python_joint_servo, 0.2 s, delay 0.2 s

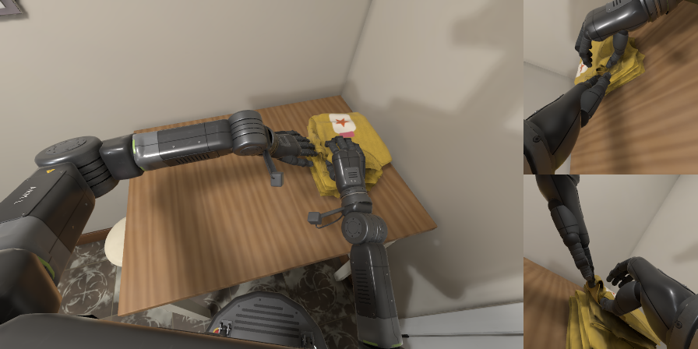R joints -4 -1 -7 111 31 -10 -31, 516 -124 102, 84 17 -52, 51 10 86, 35, tips 15 22 125, 21 72 125, 4 72 125, -13 72 122, -28 74 109. L joints 67 28 -79 103 46 -60 16, 484 2 71, 17 11 -98, -54 84 0, 30, tips 55 -104 74, 27 -144 97, 5 -153 102, -18 -145 97, -40 -122 85. Torso joints 284. Base. Camera 88 9 584, 57 7 -82, 12 -99 -1
right.servo_j([-0.065, -0.014, -0.117, 1.939, 0.533, -0.181, -0.543])
right.gripper.move(0.035)
right.move_thumb(0.015, 0.022, 0.125)
right.move_index(0.021, 0.072, 0.125)
right.move_middle(0.004, 0.072, 0.125)
right.move_ring(-0.013, 0.072, 0.122)
right.move_little(-0.028, 0.074, 0.109)
left.servo_j([1.169, 0.483, -1.384, 1.791, 0.808, -1.053, 0.279])
left.gripper.move(0.030)
left.move_thumb(0.055, -0.104, 0.074)
left.move_index(0.027, -0.144, 0.097)
left.move_middle(0.005, -0.153, 0.102)
left.move_ring(-0.018, -0.145, 0.097)
left.move_little(-0.040, -0.122, 0.085)
torso.move(0.284)
base.move(0.000, 0.000, 0.000)

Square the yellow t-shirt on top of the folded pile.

right.servo_j([-0.070, -0.092, -0.081, 1.948, 0.479, -0.214, -0.561])
right.move_little(-0.028, 0.075, 0.109)
left.servo_j([1.170, 0.496, -1.383, 1.795, 0.820, -1.045, 0.261])
left.move_thumb(0.056, -0.104, 0.074)
left.move_middle(0.005, -0.154, 0.102)
